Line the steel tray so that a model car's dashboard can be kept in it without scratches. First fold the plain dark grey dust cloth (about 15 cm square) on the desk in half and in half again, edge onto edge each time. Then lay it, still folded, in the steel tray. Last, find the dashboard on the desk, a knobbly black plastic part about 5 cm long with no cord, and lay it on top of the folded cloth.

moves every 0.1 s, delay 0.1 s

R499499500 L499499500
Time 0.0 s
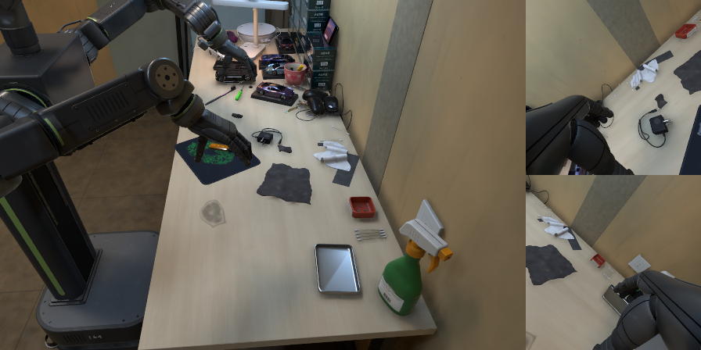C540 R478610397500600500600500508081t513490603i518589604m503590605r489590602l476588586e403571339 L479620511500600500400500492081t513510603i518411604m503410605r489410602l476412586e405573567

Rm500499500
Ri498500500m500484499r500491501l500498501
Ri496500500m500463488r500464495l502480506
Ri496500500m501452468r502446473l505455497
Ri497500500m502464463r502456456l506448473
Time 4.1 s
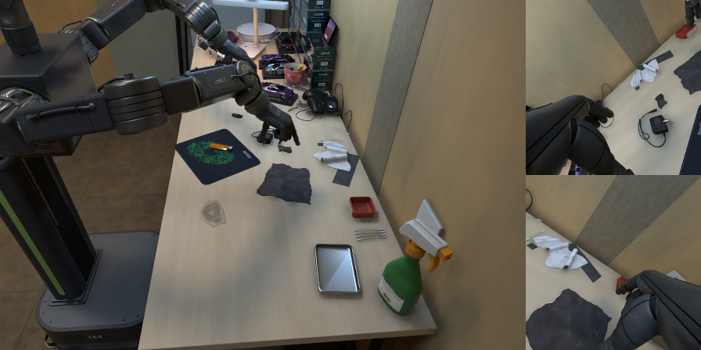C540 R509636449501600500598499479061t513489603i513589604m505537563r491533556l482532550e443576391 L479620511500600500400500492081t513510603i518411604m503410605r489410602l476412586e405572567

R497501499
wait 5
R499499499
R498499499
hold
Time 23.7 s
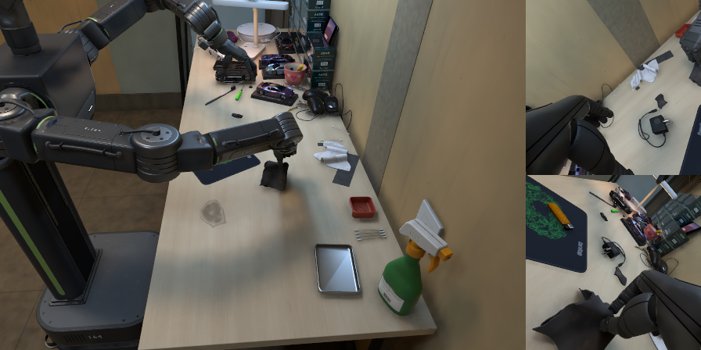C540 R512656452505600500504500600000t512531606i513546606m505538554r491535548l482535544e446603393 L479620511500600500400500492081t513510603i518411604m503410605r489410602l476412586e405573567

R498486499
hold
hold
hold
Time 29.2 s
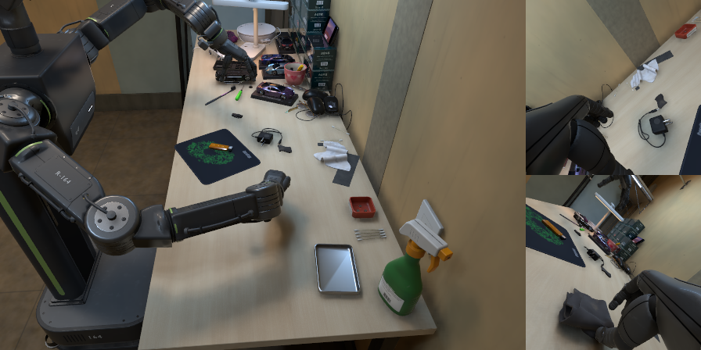C540 R505660427508592538521461590016t513520604i513559605m505537562r491534556l482533549e430625364 L479620511500600500400500492081t513510603i518411604m503410605r489410602l476412586e405573567

R500475505479500505500l501500501
R500480504482500504500
R500488502488500502500
R500493500494500501500
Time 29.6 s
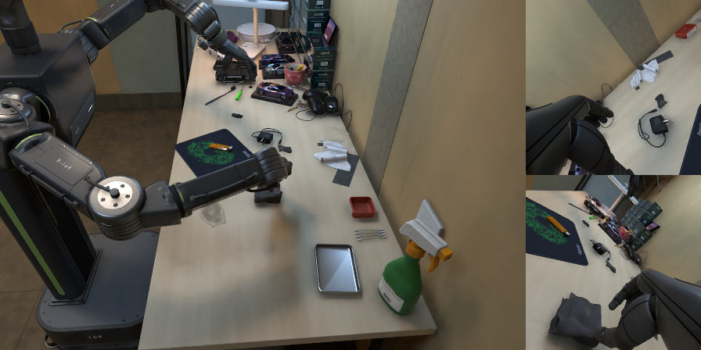C540 R506653428504598517523483596015t513520604i513559605m505537562r491534556l482533550e434614365 L479620511500600500400500492081t513510603i518411604m503410605r489410602l476412586e405573567

R499497500
hold
hold
R498503500500497500500
R496507500500493500500
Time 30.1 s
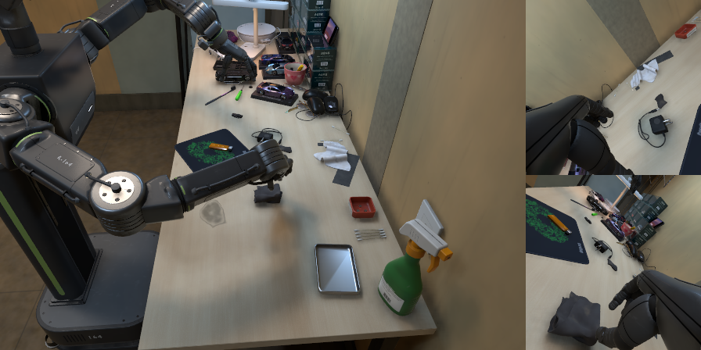C540 R506652428503599514523486596015t513520604i513559605m505537562r491534556l482533550e435612366 L479620511500600500400500492081t513510603i518411604m503410605r489410602l476412586e405573567

R494514499499486500500
R492520499498481500500
R492524499497480500500
R493523499497483500500
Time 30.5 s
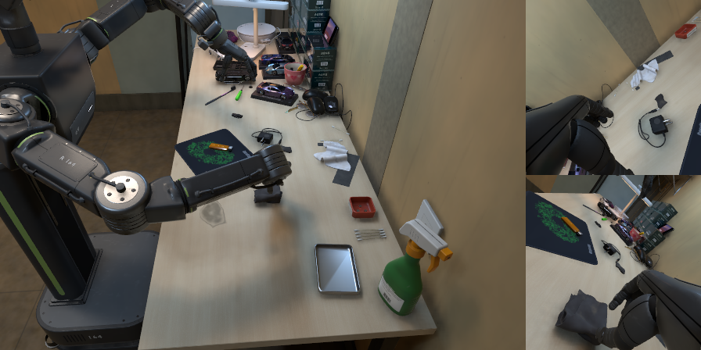C540 R504656427501599513511487599015t513520604i513559605m505537562r491534556l482533550e436614368 L479620511500600500400500492081t513510603i518411604m503410605r489410602l476412586e405573567

R495521500498489500500
R497518499
R498516500
R499514499
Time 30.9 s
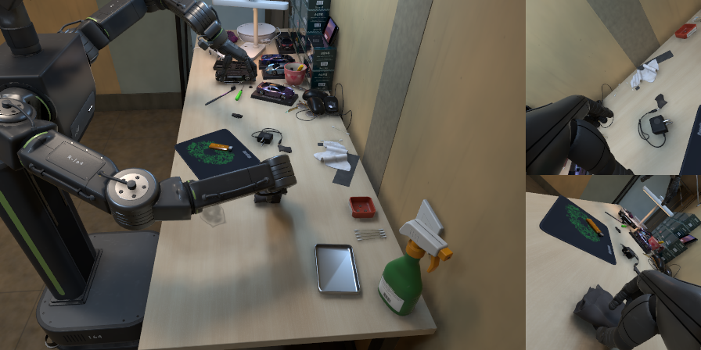C540 R503663427499599511495489599015t513520604i513559605m505537562r491534556l482533550e438617373 L479620511500600500400500492081t513510603i518411604m503410605r489410602l476412586e405573567

R499511500
R499508500
hold
hold
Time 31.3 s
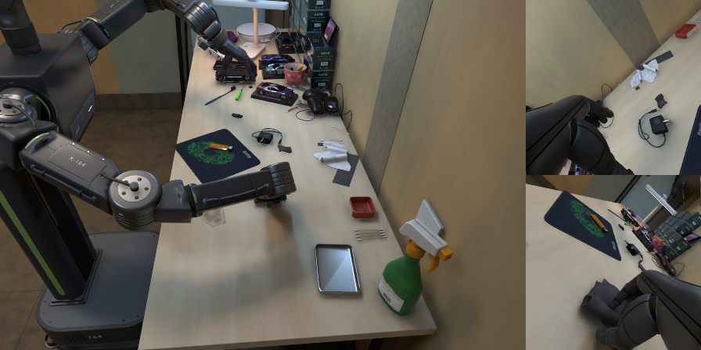C540 R503668427499599511495489599015t513520604i513559605m505537562r491534556l482533550e438619374 L479620511500600500400500492081t513510603i518411604m503410605r489410602l476412586e405573567

R499501500
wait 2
Rt500503500i500498500
Rt500505500i500495500
hold
Rt500505500i500495500
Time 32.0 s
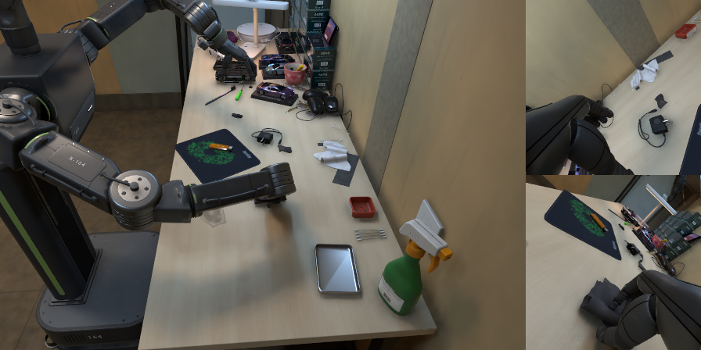C540 R503668427499599511495489599013t513522605i513558605m505537562r491534556l482533550e438619375 L479620511500600500400500492081t513510603i518411604m503410605r489410602l476412586e406573567

Rt500504500i501494500
Rt500504500i501494500
Rt500504500i501493500
Rt500504500i501492499
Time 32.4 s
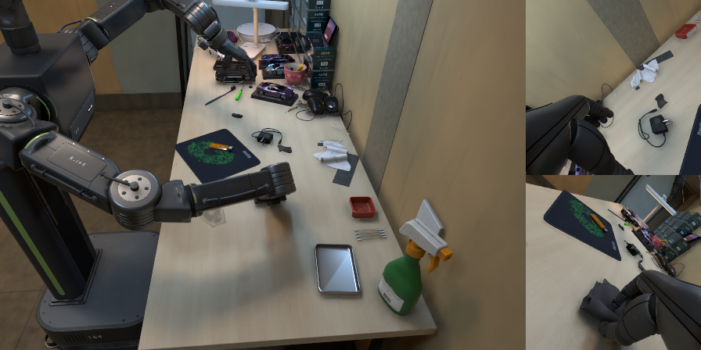C540 R503668427499599511495489599006t513527605i513554606m506537562r491534556l482533550e438619375 L479620511500600500400500492081t513510603i518411604m503410605r489410602l476412586e405573567

Rt499504500i500494499
Rt500505500i500497499
Rt500505500
Rt500506499
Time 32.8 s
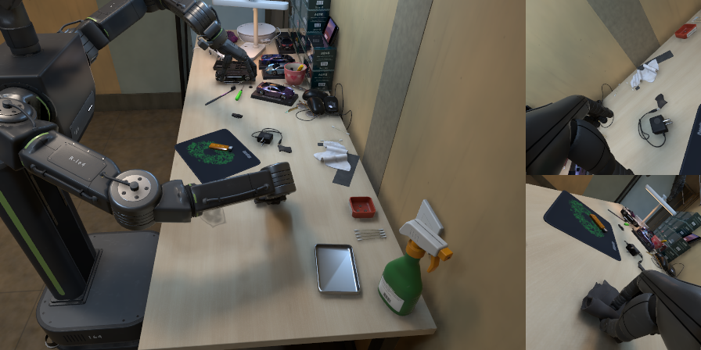C540 R503667427499599511495489599001t512531605i513551606m505537562r491534556l482533550e438619375 L479620511500600500400500492081t513510603i518411604m503410605r489410602l476412586e406573567

Rt500507499
Rt500507499
hold
Rt500506499i500496499
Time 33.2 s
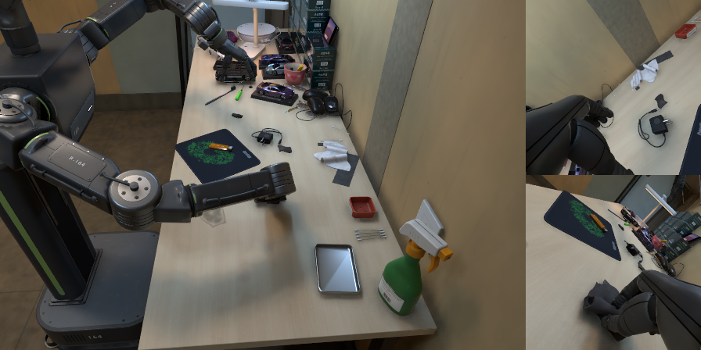C540 R503668427499599511495489599000t512535605i513552606m505537562r491534556l482533550e438619375 L479620511500600500400500492081t513510603i518411604m503410605r489410602l476412586e406573567

Rt501507497i502491497m500500499r500500499l500500499
Rt501508497i502490497m500500497r500500497l500500498
hold
Rm500500497l500500498
Rm500500497r500500498l500500498
Rr500500498
Rm500500497r500500498l500501498
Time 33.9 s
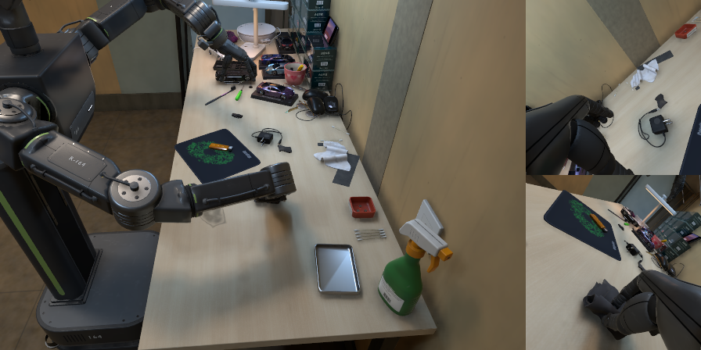C540 R503668427499599511495489599000t513536605i513552606m506537558r491534552l482533547e438619375 L479620511500600500400500492081t513510603i518411604m503410605r489410602l476412586e406573567

Rr500501498
hold
R499500499500500500500
R499498499501500500500
R499492498503501500500r500500499
R500485497505502500500e499495494
